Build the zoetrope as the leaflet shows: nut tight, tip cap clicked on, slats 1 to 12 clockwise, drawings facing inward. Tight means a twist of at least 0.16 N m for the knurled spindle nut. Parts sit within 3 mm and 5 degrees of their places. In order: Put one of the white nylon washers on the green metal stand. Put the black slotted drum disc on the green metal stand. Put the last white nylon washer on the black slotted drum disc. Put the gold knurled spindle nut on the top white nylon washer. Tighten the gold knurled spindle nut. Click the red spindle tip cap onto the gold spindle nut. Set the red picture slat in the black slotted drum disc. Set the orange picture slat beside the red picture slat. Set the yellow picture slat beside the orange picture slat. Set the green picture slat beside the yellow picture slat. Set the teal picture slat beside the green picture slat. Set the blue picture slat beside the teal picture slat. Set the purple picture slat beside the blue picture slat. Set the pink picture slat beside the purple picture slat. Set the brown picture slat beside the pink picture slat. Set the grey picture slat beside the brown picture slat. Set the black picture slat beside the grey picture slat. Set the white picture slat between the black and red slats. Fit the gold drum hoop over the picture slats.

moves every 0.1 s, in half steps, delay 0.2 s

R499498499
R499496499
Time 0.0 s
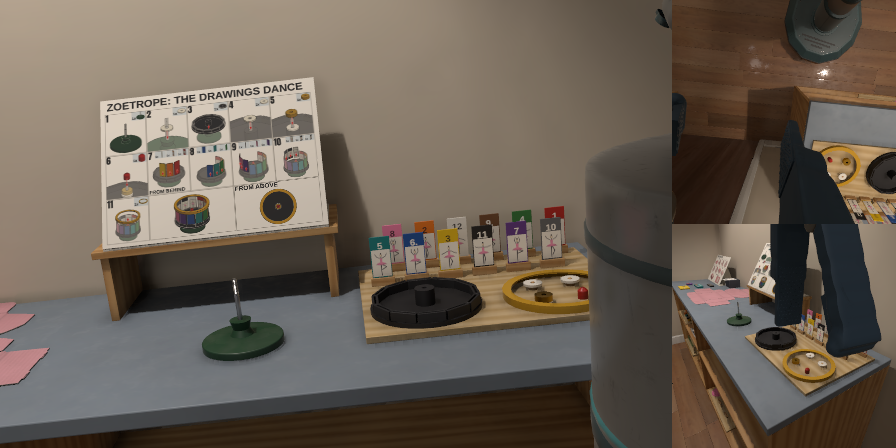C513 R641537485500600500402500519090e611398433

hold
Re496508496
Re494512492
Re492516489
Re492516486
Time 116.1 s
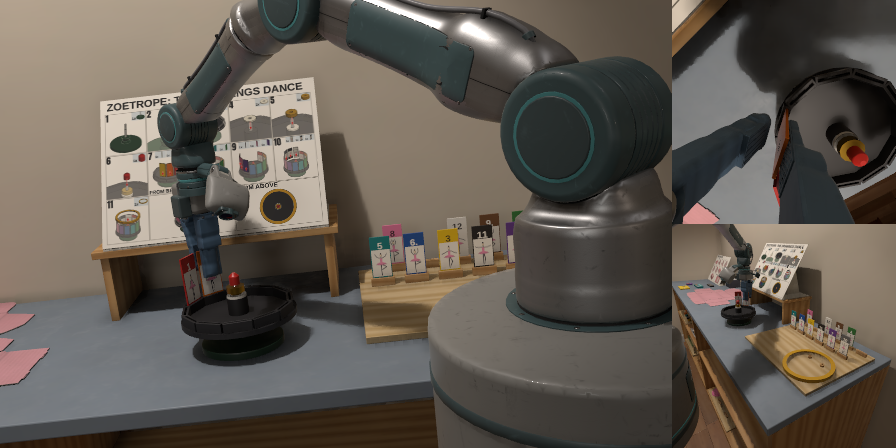C513 R435590560500600499559500419018e493485496

R501480496
R503464494
R504436493
R508412497500502500500
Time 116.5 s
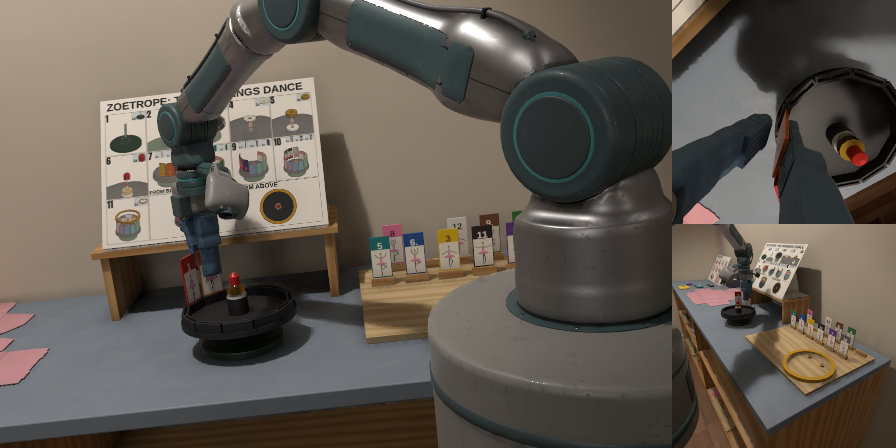C513 R435588559500600500559500419015e494483495

R528402506500510500500
R558414516500518500500
R593452526500522500500
R619488531500522500500
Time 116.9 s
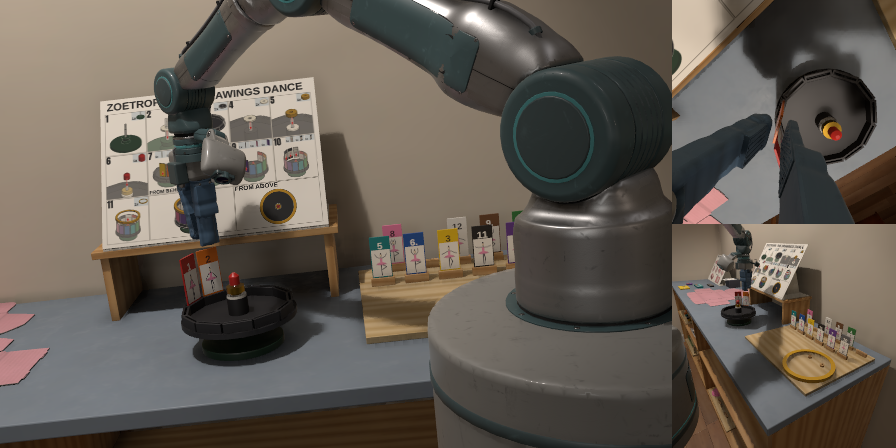C513 R439571560500600500555500416015e500472492

R632510533500522500500
R632512533501520499500
R630514531500520497500
R629514533499520499500
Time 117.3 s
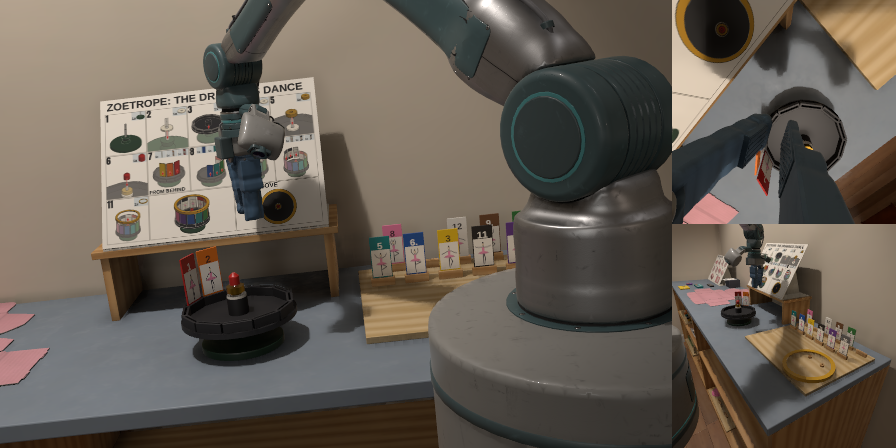C513 R463569567499600500541500409015e513464495

R630516534500520500500
R630518534501520499500
R630520531500520497500
R629522533500520497500
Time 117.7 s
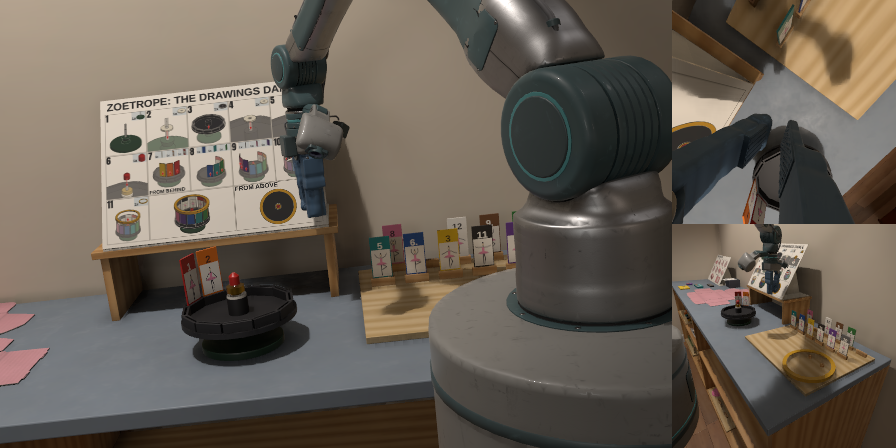C513 R489573574499600500528500404015e525461499

R629524533500520500500
R627526531500520500500
R620526530501520499500
R609522527501518499500
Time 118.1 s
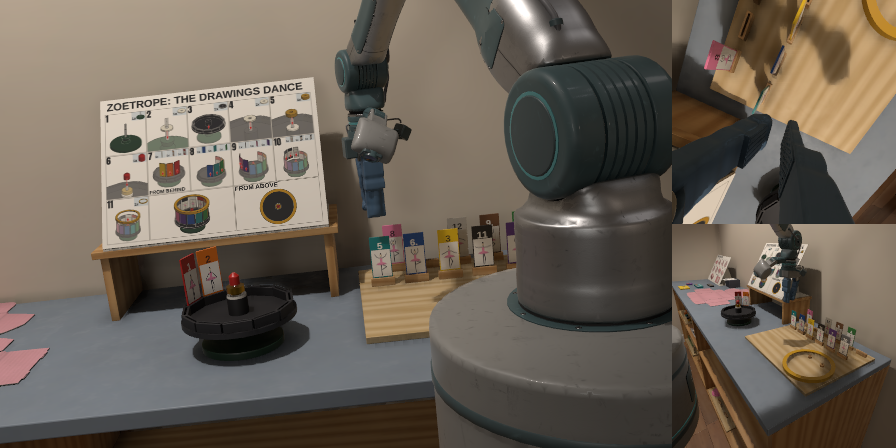C513 R516578582499600500514500401015e538463505

R590518523501514499500
R571514517501512499500
R547508513501508499500
R528504506
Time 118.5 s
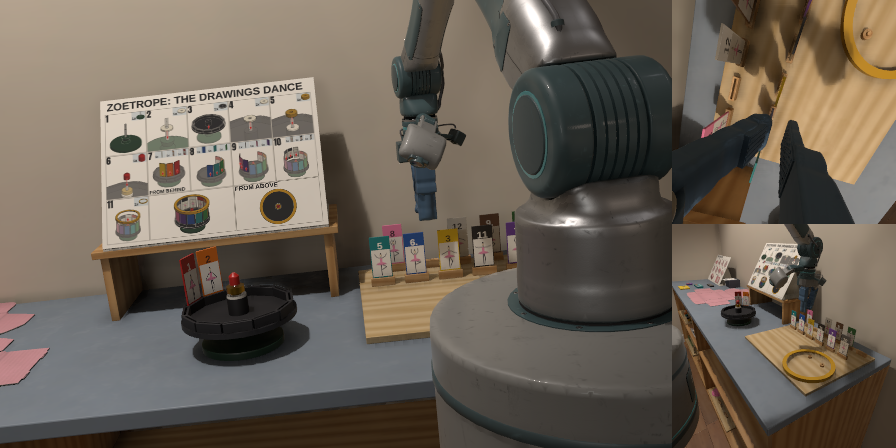C513 R536583588499600500502500400015e547467509

R513502501
hold
hold
hold
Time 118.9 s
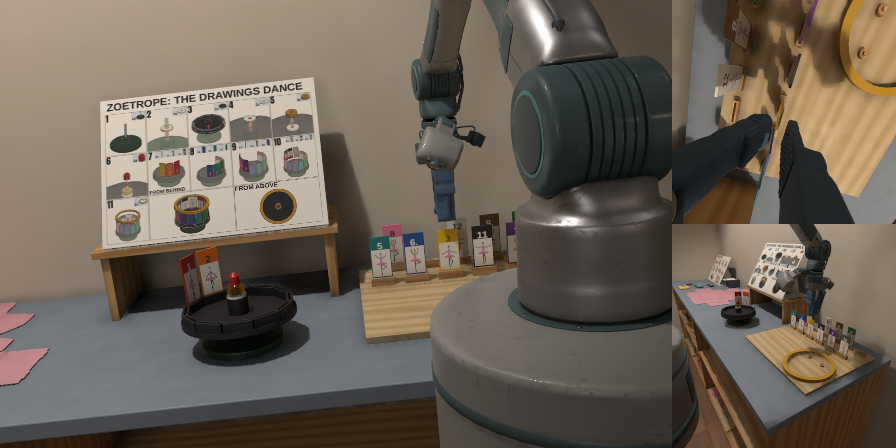C513 R542584589500600500499500400015e549468510

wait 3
R499498499
R499498499500502500500
hold
hold
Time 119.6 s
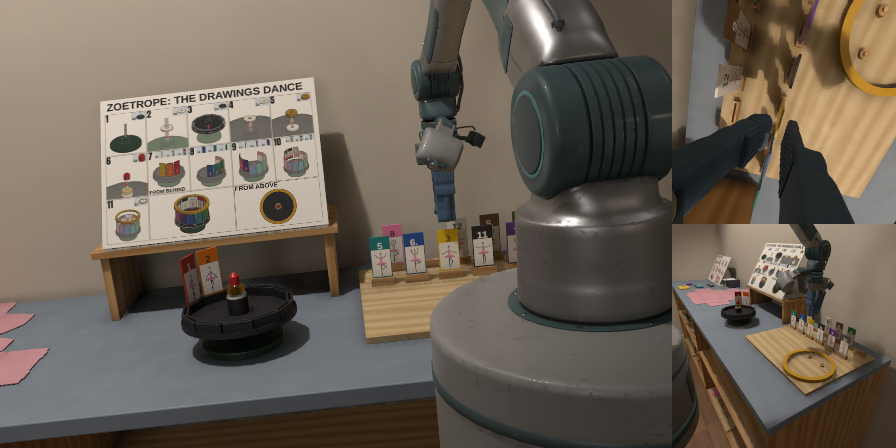C513 R541585589500600500499500400015e549468510

R503506497
R503520497
R501542499
R500554500
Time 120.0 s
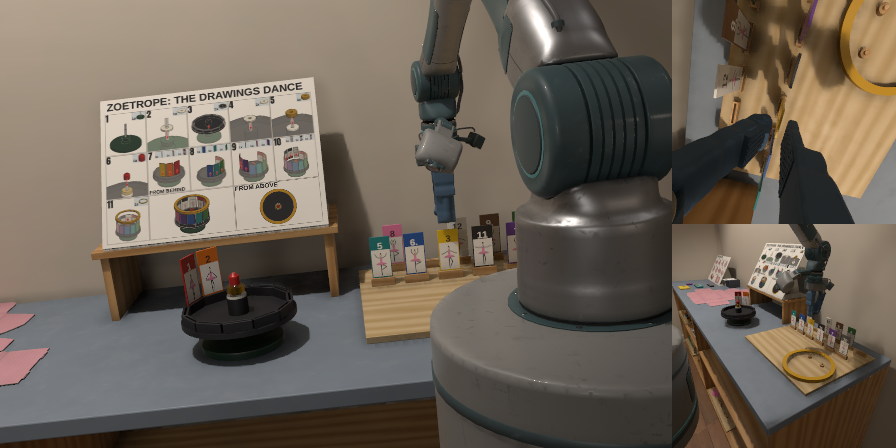C513 R542587589500600500498500400015e549469510

R501556501
R503546503
R503532503
R500520500
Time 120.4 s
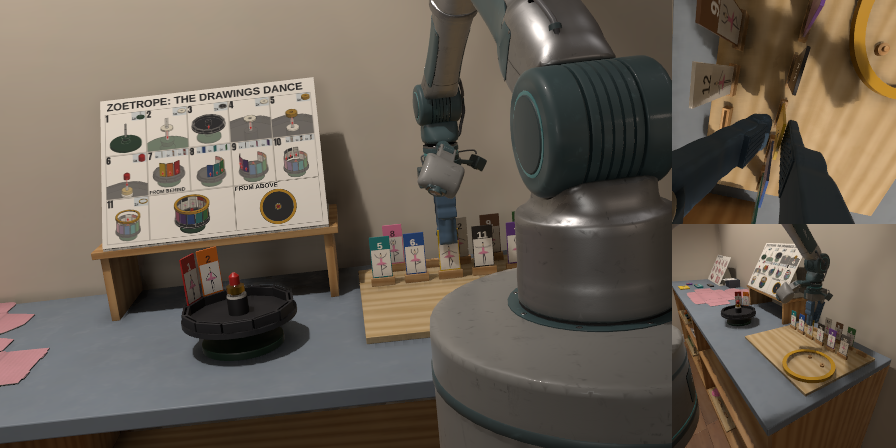C513 R542598590500600500498500400015e548475515

hold
R499502499
R501498499
R501498499500500500485
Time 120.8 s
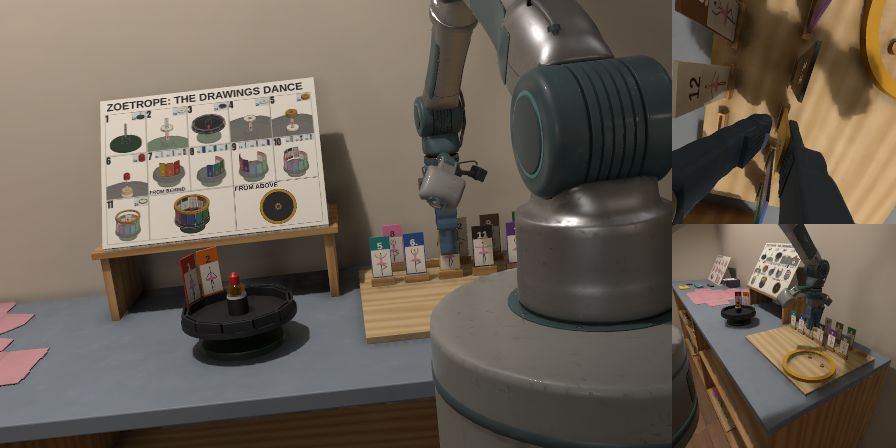C513 R542601590500600500498500400015e548477516

hold
hold
hold
hold
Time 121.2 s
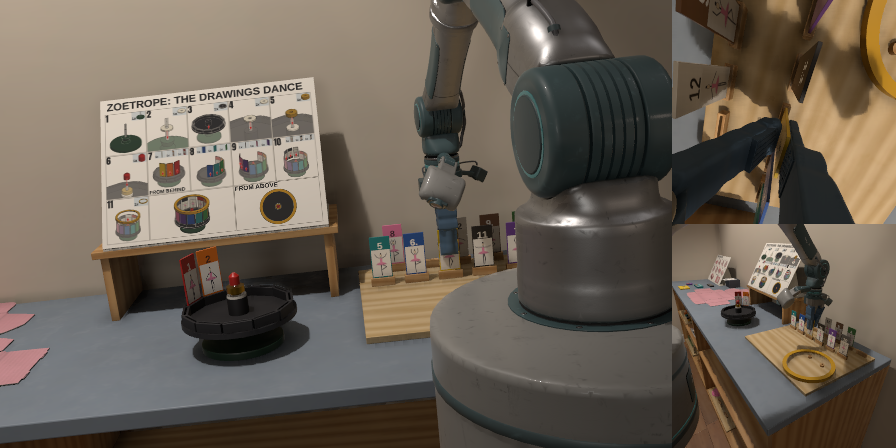C513 R542601591500600500498500400002e548478516

hold
R500492497
R500488497
R500482497
R501480499
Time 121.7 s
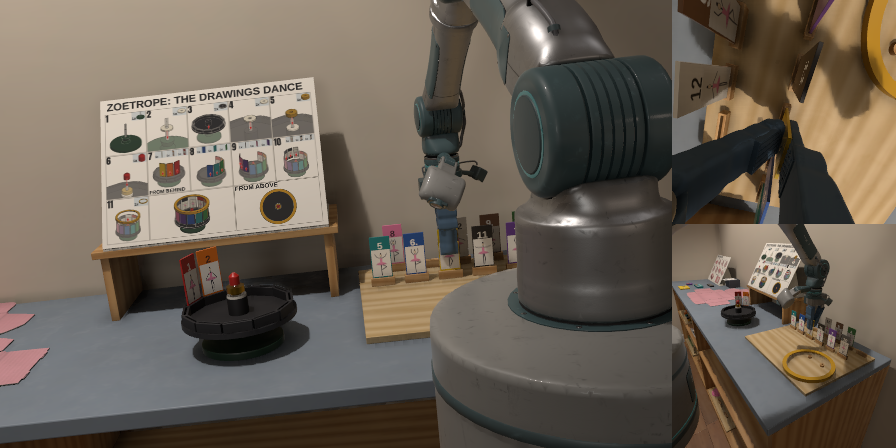C513 R542600591500600500499500400001e548477515

R501476499
R501472499
R500460497
R500444497
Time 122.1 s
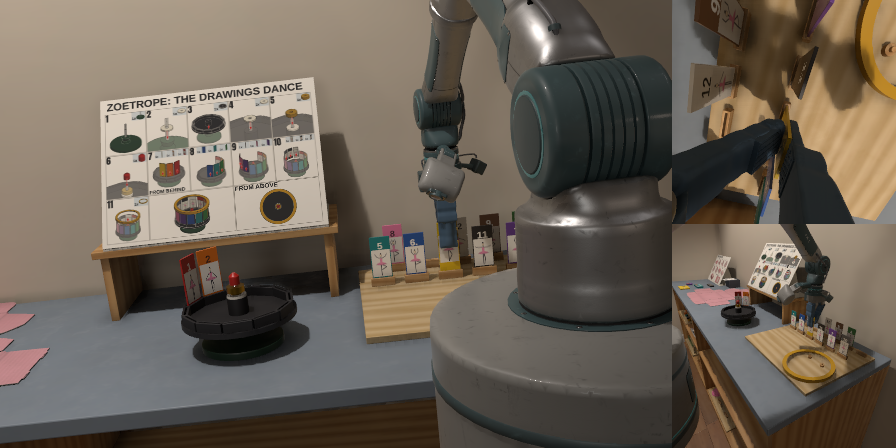C513 R542596591500600500498500400001e548475514

R501424499
R501412499
R501418499
R500438497
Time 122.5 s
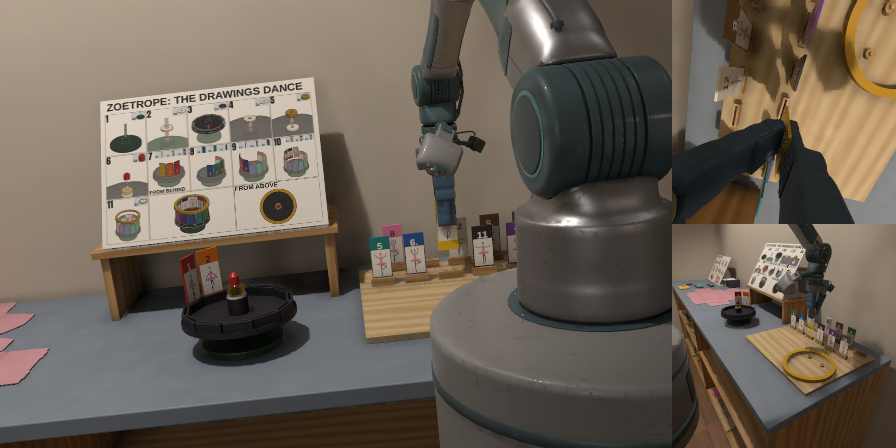C513 R542582590500600500498500400001e549467510

R501466499
R500486500
hold
hold
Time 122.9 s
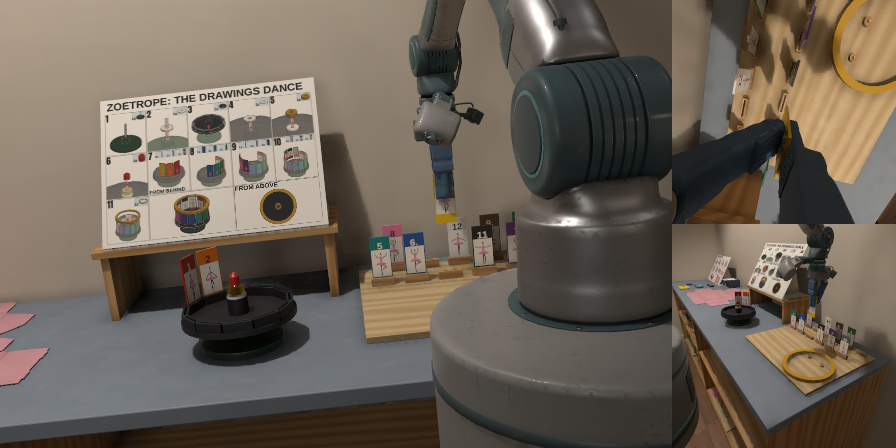C513 R542574591500600500498500400001e549464507

R484492493
R465484487500498500500
R431472479
R402462470500496500500
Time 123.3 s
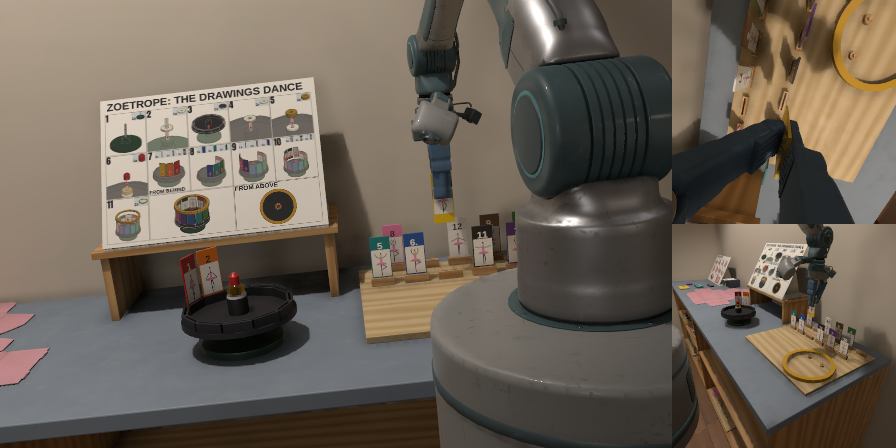C513 R539573590500600500499500400001e547463506

R381452466500496500500
R373450463500496500500
R370452463499496501500
R369456462500496503500
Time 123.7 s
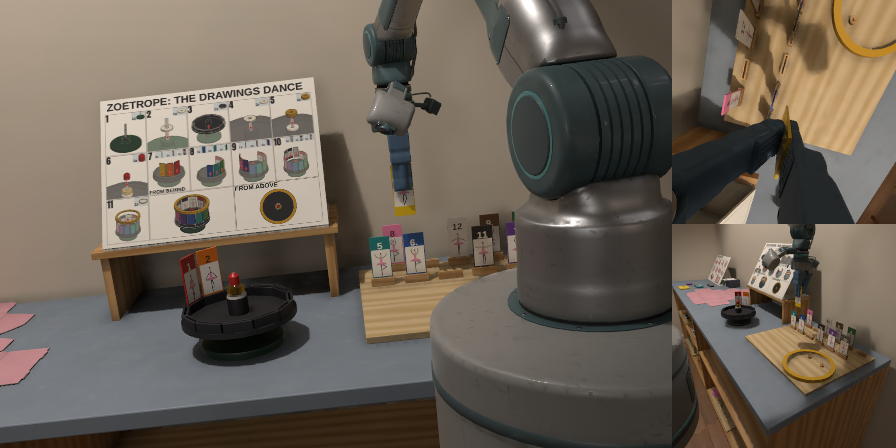C513 R516564583501600500501500400001e537458500

R369462462500496503500
R367468460500496500500
R364476460500496500500
R364480460500494503500
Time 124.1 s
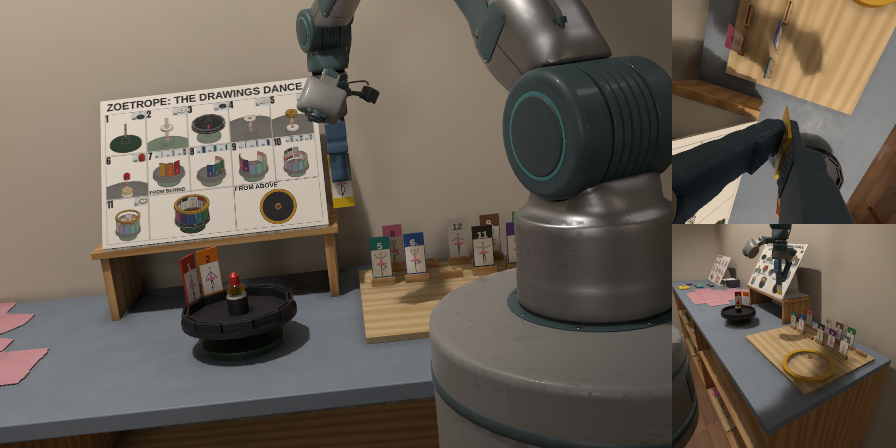C513 R488557575501600500504500400001e525457495

R364486460
R367494460500496503500
R377520465500496500500
R397546470500494500500
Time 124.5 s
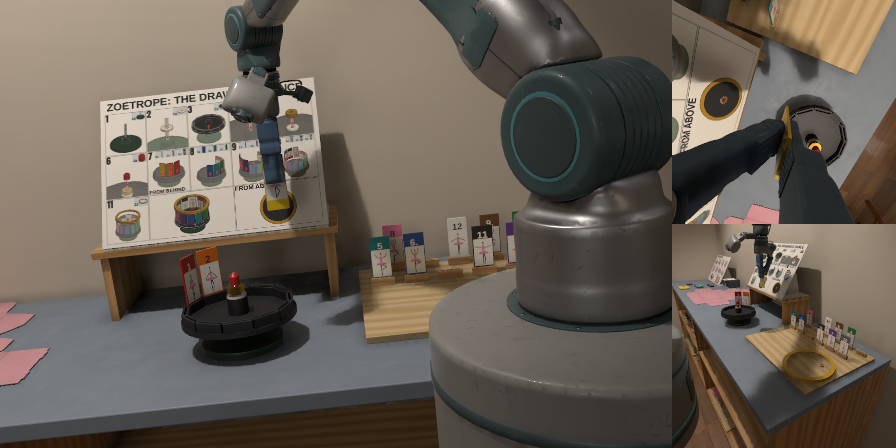C513 R460554567501600500507500400001e511462492

R438580480
R477598491500496503500
R503596497
R506580497
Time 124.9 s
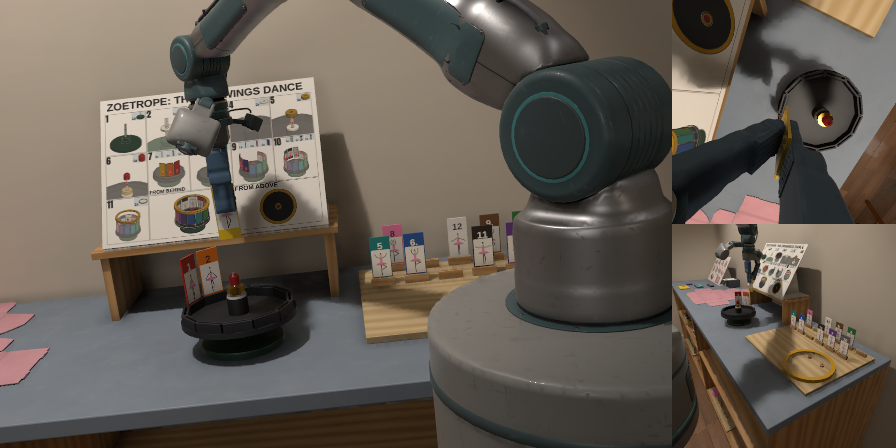C513 R445569563501600500510500400001e501473494

R503554497
R503534497501500501500
hold
R504502499
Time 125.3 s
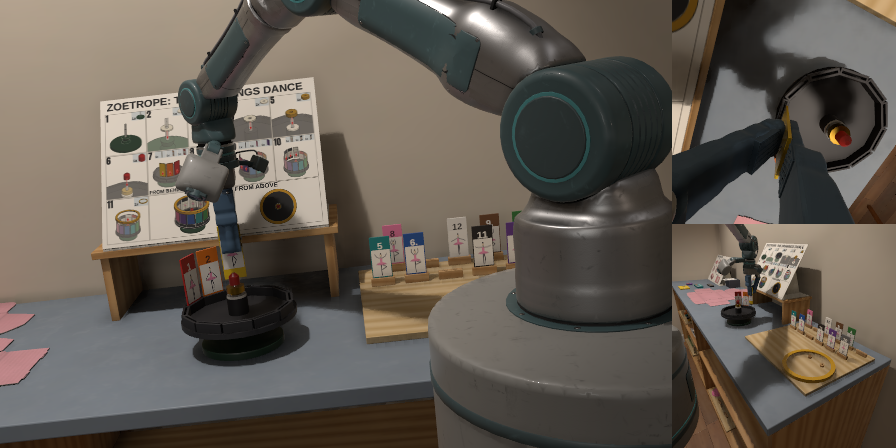C513 R445582563500600500510500401001e499478496

hold
R501498499
hold
R503502497
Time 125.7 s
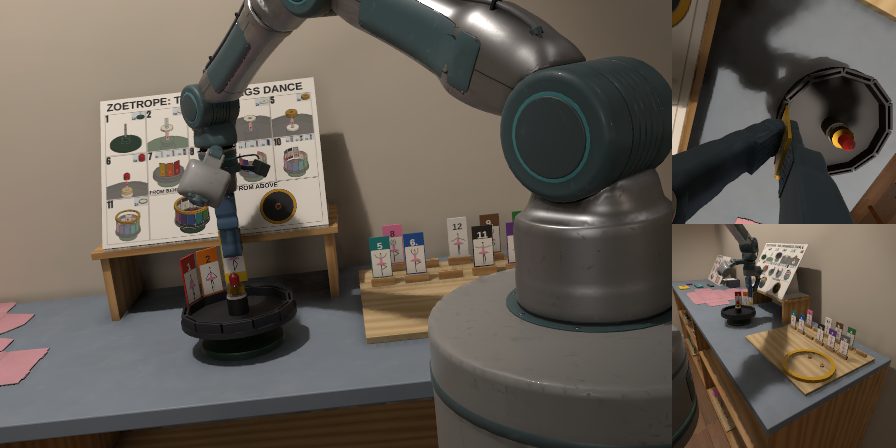C513 R445583563500600500510500401001e499478496

R506506497500502500500
R504510499
R501508499
R501512499
R503512497
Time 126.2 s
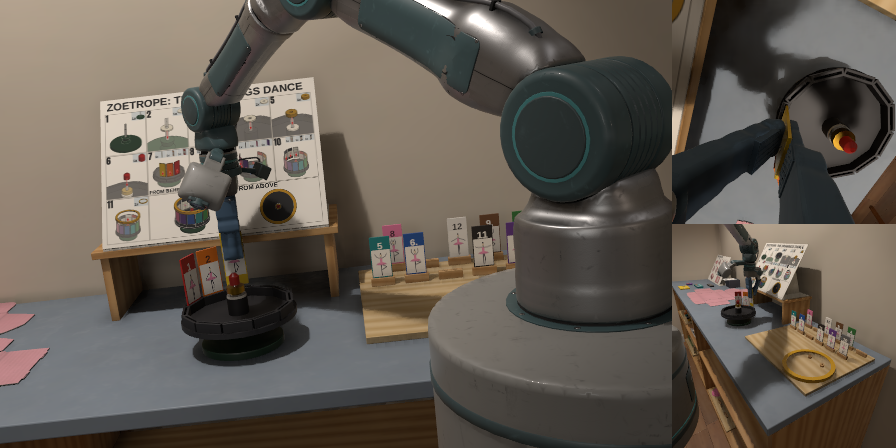C513 R446585563500600500510500400001e499479497

R503508497
hold
hold
hold
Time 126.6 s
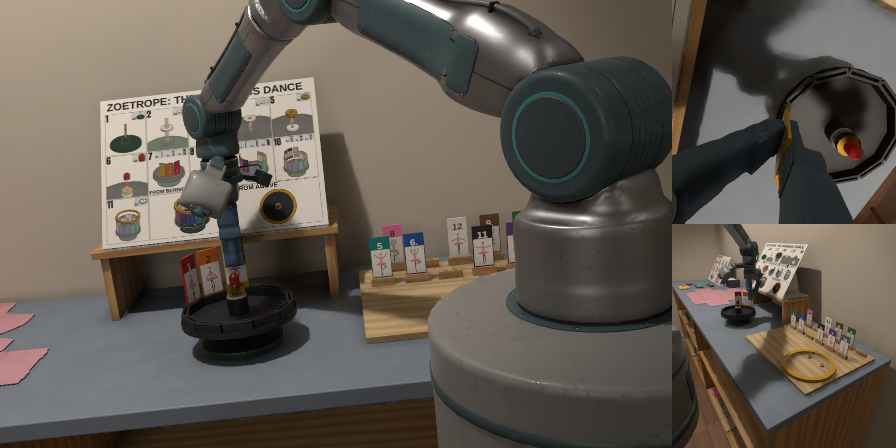C513 R445587563500600500510500400001e499480497

hold
hold
R503496497
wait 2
R503502497
R503508497
R503510497
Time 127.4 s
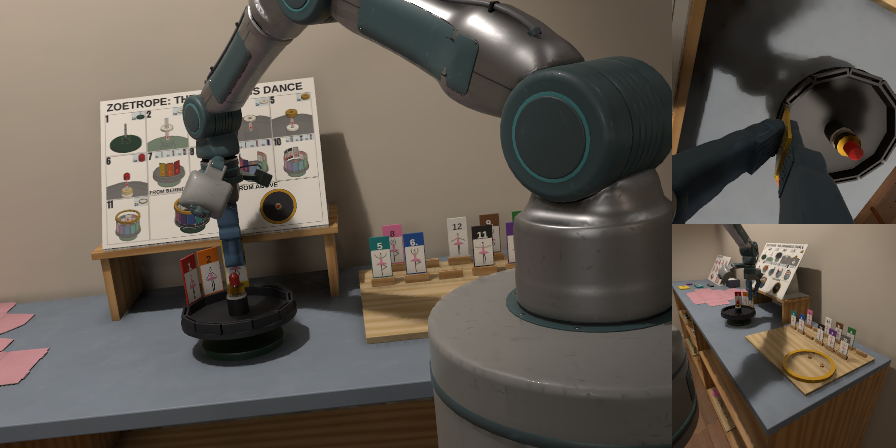C513 R446587563500600500510500400001e499480497

R503508497500500500514
R503502497500500500509
hold
R501496499
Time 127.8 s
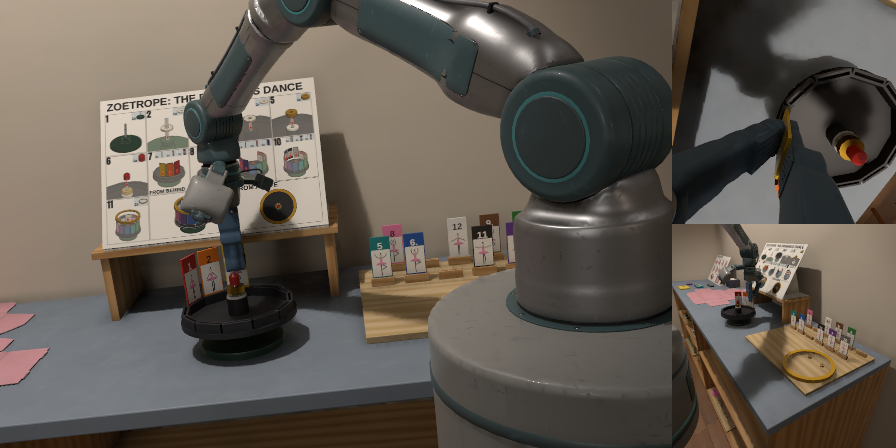C513 R446590563500600500510500400003e499481497

R501494499
R501482496
R503462494
R503432494
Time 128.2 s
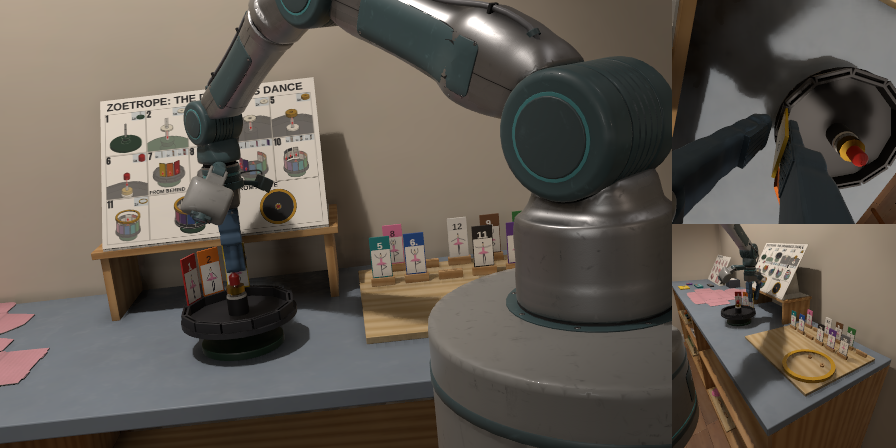C513 R446589563500600500510500400015e499480497

R507408499
R531402509500502500500
R564416518500504500500
R599454531
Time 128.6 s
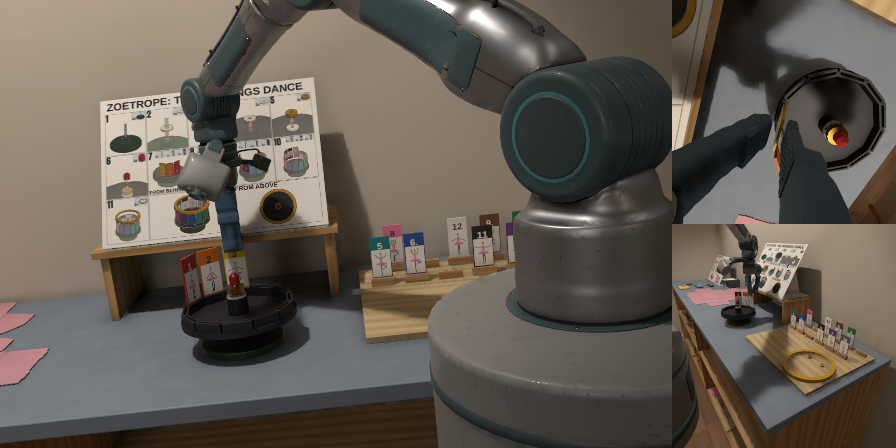C513 R447575563500600500510500400014e502472494

R622488537500502500500
R631508541
R633508540500504500500
R633510540
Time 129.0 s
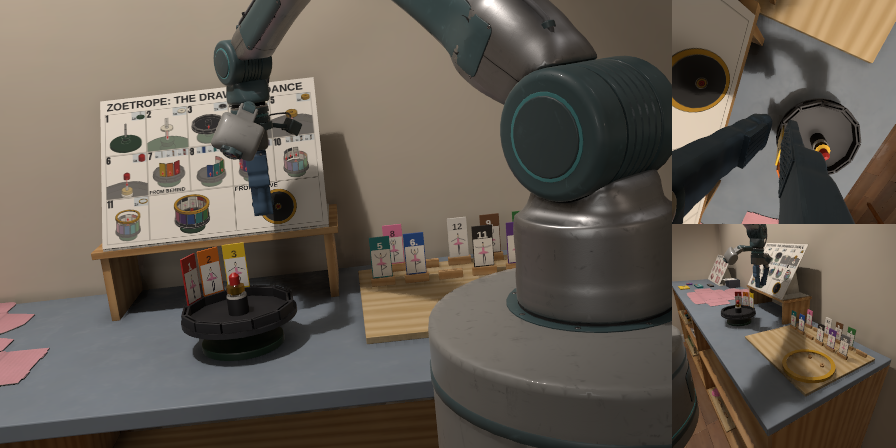C513 R467568570500600500507500400015e515464496

R633510540499504499500
R631510541
R631510541501504499500
R631512541
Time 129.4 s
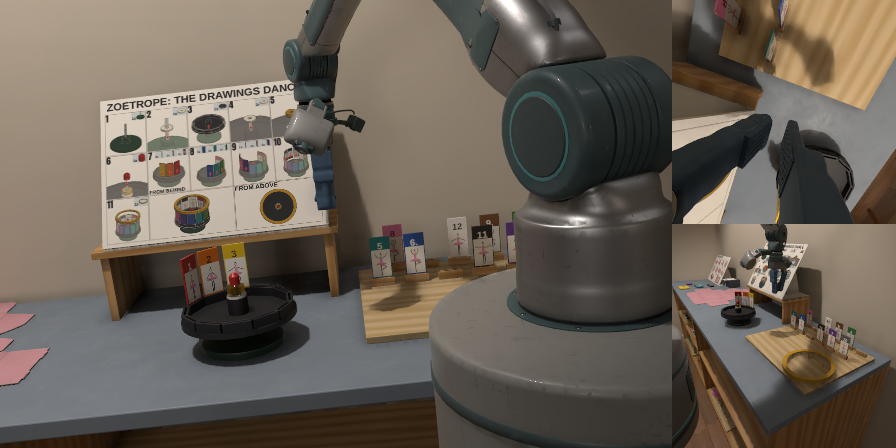C513 R494570579499600499505499400015e528463501

R633512540501504499500
R633516540
R631516541
R631518541501502499500
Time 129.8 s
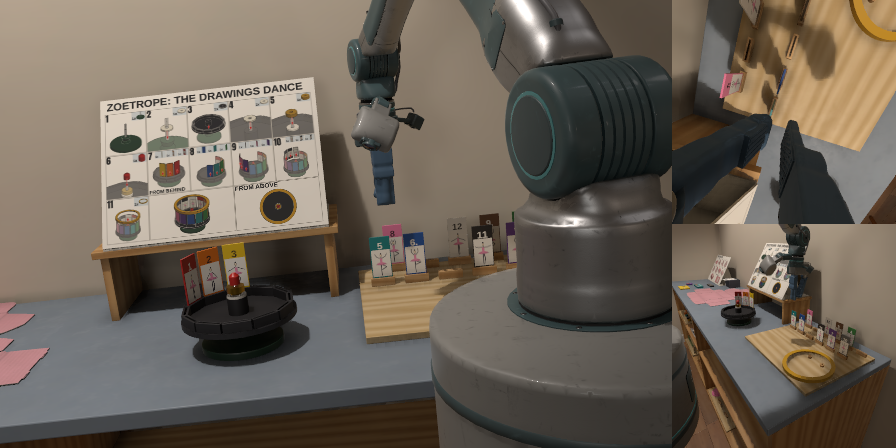C513 R521573588499600500503500400015e541465507

R631518541501504499500
R631522541
R629522541501504499500
R622520537501504499500
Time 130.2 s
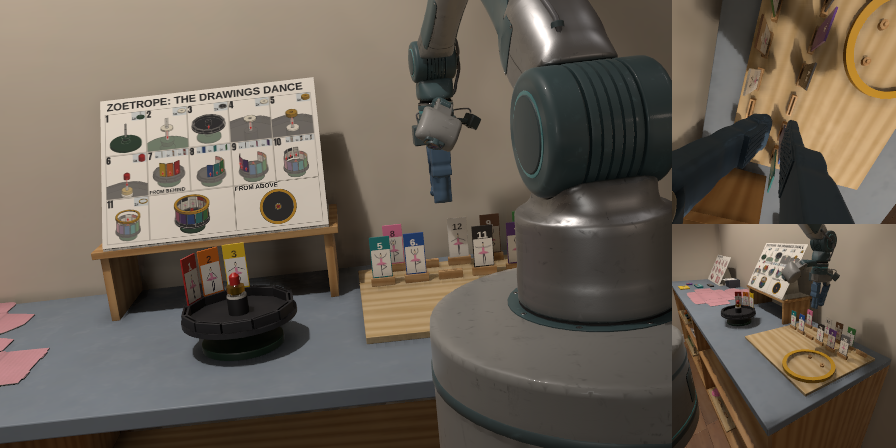C513 R548578597499600500501500400015e554472513

R612518533
R593516528501502499500
R574512523
R547506516501502499500
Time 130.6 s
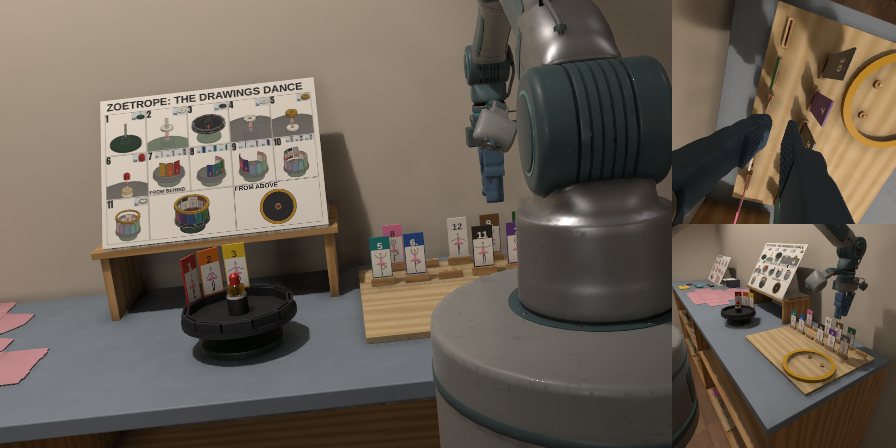C513 R573582605499600500500500400015e566483518

R528502509
R513500501
hold
hold
